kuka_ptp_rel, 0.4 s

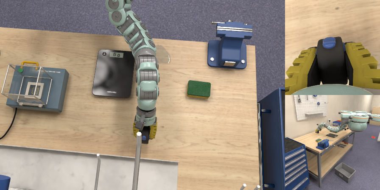R joints 65 17 -32 15 -50 -27 -168, 712 -301 999, 45 -46 -76, -72 -69 -2, 29. Torso joints 619. Camera 846 -388 1994, -25 17 -95, 64 77 -3

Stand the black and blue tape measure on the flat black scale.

PTP_REL {A1 -16.23, A2 -2.86, A3 2.79, A4 6.56, A5 -16.00, A6 -2.95, A7 2.30}
GRIP(6.3)
SET_torso({t1 -0.9})
